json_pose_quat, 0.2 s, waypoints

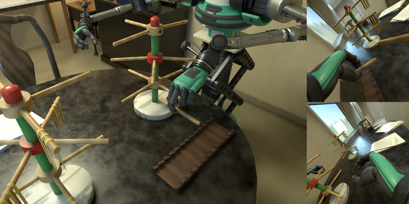R 638 -249 220, -11 96 -27, 99 11 1, 30, tips 15 24 124, 24 69 126, 6 69 125, -10 40 67, -21 39 59. L 628 303 190, 27 2 -96, -96 -7 -27, 8, tips 15 -35 124, 24 -58 125, 7 -58 126, -10 -42 56, -22 -42 51. Base. Camera 1019 674 627, -50 -61 -61, -78 63 0
{"right": {"position": [0.638, -0.249, 0.220], "rotation": [0.448, -0.528, -0.596, -0.405], "gripper": 0.030, "thumb": [0.015, 0.024, 0.124], "index": [0.024, 0.069, 0.126], "middle": [0.006, 0.069, 0.125], "ring": [-0.010, 0.040, 0.067], "little": [-0.021, 0.039, 0.059]}, "left": {"position": [0.628, 0.303, 0.190], "rotation": [0.102, -0.726, 0.674, -0.091], "gripper": 0.008, "thumb": [0.015, -0.035, 0.124], "index": [0.024, -0.058, 0.125], "middle": [0.007, -0.058, 0.126], "ring": [-0.010, -0.042, 0.056], "little": [-0.022, -0.042, 0.051]}, "base": [0.000, 0.000, 0.000]}

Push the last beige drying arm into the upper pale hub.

{"right": {"rotation": [0.448, -0.529, -0.596, -0.405], "middle": [0.006, 0.069, 0.126]}, "left": {"position": [0.598, 0.273, 0.232], "rotation": [0.096, -0.720, 0.681, -0.093], "gripper": 0.000, "thumb": [0.015, -0.043, 0.122], "index": [0.022, -0.053, 0.124], "middle": [0.006, -0.053, 0.123], "ring": [-0.011, -0.042, 0.056], "little": [-0.021, -0.042, 0.051]}}
